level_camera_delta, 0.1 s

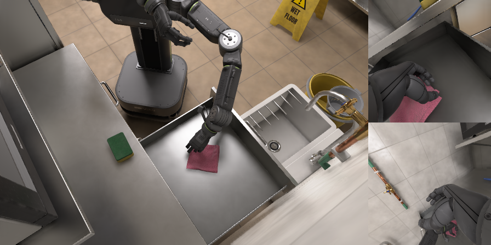R 15 642 599, 89 42 -17, -19 0 -98, 44, tips 12 11 105, 20 68 106, 5 67 106, -8 34 56, -18 33 50. L 34 1116 431, -17 98 10, 62 3 78, 21, tips 13 -23 105, 20 -56 106, 5 -56 106, -8 -34 55, -18 -33 50. Camera 1141, 0 90 43, 100 0 0

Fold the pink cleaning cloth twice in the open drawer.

R500500500t500500500i500500500r500500500l500500500 L502483497496489491510t500505500i500495500m500495500l500500499
